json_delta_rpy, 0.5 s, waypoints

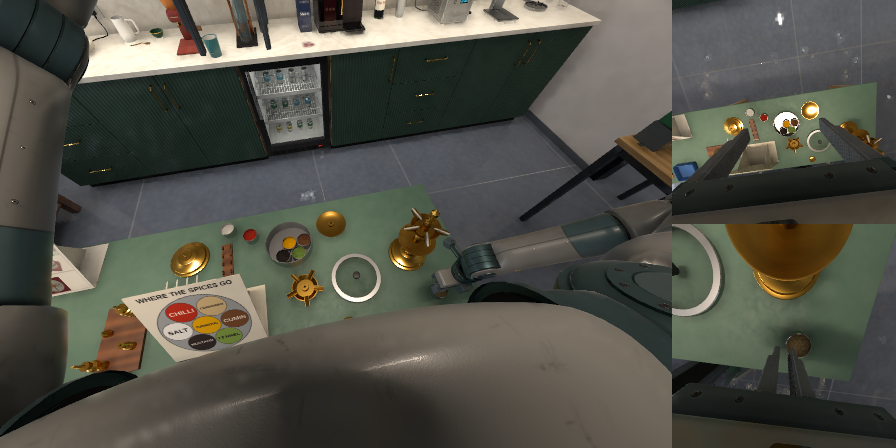R 234 -397 95, -1 1 -100, 1 -100 -1, 15. L 734 77 639, 0 0 -100, 0 -100 0, 128. Base. Head -12 60. Camera 121 -17 865, 49 -10 -87, -21 -98 0

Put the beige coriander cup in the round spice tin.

{"right": {"position": {"x": 6.9, "y": -31.7, "z": -31.7}, "rotation": {"roll": -0.2, "pitch": -0.1, "yaw": 0.0}}, "left": {"position": {"x": -0.2, "y": -0.1, "z": 0.2}}, "base": {"forward": 0.1, "left": -0.1, "turn_left": 0.0}}
